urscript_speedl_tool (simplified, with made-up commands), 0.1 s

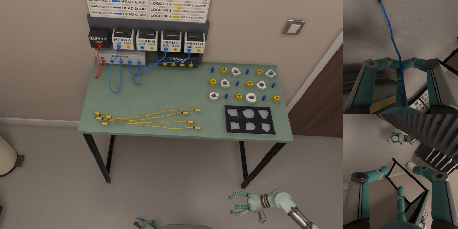R 376 1371 335, -77 64 2, -64 -77 2, 59, tips 0 -38 147, 33 19 147, -32 19 147. L -19 1890 312, 44 82 36, -3 -38 92, 0, tips 0 9 133, 7 -5 133, -4 -3 133. Base. Camera 2035, 4 85 53, 100 -5 0

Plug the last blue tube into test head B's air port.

right: speedl(in_tool([0.000, 0.000, 0.000, 0.00, 0.00, 0.00]), a=5)
right: rq_move(149)
right: set_thumb([0.000, 0.000, 0.000])
right: set_index([0.000, 0.000, 0.000])
right: set_middle([0.000, 0.000, 0.000])
left: speedl(in_tool([-0.020, 0.087, -0.100, 0.18, 0.15, -0.01]), a=5)
left: rq_move(255)
left: set_thumb([0.000, 0.000, 0.000])
left: set_index([0.000, 0.000, 0.000])
left: set_middle([0.000, 0.000, 0.000])
set_base([0.000, 0.000, 0.00])
